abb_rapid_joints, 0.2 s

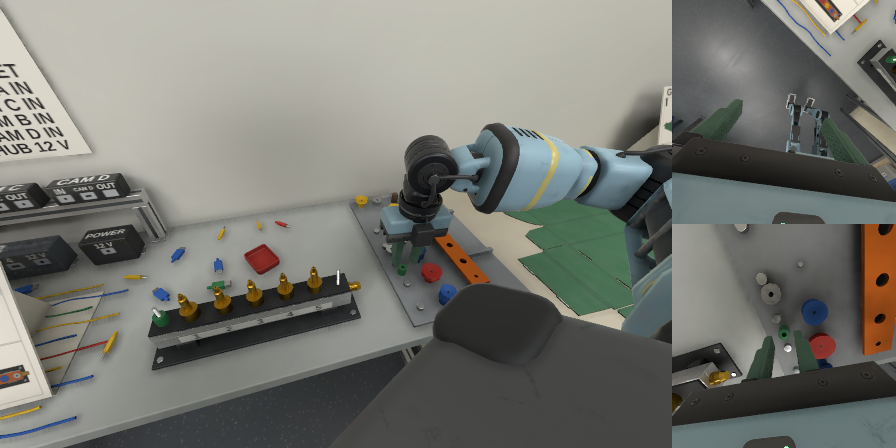R joints 110 85 -81 128 -91 90 -107, 374 -391 52, 0 0 -100, -50 -87 0, 28. L joints 148 58 -82 112 119 -113 61, 399 290 291, 0 0 -100, 0 -100 0, 110. Torso joints 382. Base. Head -40 40. Camera 188 -54 444, 59 -49 -64, -64 -77 0
T_ROB_R: MoveAbsJ [109.8,84.7,-81.1,128.0,-90.8,90.2,-106.6], vmax, fine, tool0;
T_ROB_R: g_MoveTo 28.0;
T_ROB_L: MoveAbsJ [148.1,58.2,-82.2,112.0,118.5,-113.3,61.0], vmax, fine, tool0;
T_ROB_L: g_MoveTo 110.0;
Set_torso [382.1];
Set_base [0.0,0.0,0.0];
Set_head [-39.9,40.0];

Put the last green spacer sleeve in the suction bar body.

T_ROB_R: MoveAbsJ [107.1,84.7,-82.5,127.9,-93.5,87.0,-106.7], vmax, fine, tool0;
Set_base [0.0,0.1,0.0];
